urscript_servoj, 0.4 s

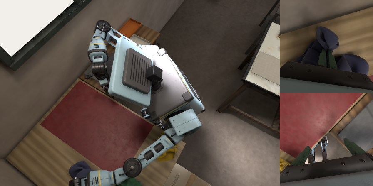R joints 147 55 -97 129 -68 92 -107, 375 -219 227, 1 0 -100, 1 -100 0, 110. L joints 112 19 -84 30 -101 69 -164, 760 312 56, 30 2 -95, 7 -100 0, 6. Torso joints 380. Base. Camera 390 433 1364, -17 -40 -90, -92 39 0
servoj([2.5693, 0.9546, -1.6934, 2.2552, -1.1829, 1.6080, -1.8610]) # right
rq_move(0) # right
servoj([1.9607, 0.3396, -1.4745, 0.5278, -1.7610, 1.2103, -2.8626]) # left
rq_move(240) # left
set_torso([0.380])
set_base([0.000, 0.000, 0.0000])

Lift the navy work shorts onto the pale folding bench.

servoj([2.5422, 0.9547, -1.6720, 2.2623, -1.2881, 1.5669, -1.9742]) # right
servoj([2.0559, 0.5032, -1.4900, 0.9028, -1.8278, 1.2402, -2.6411]) # left
rq_move(246) # left
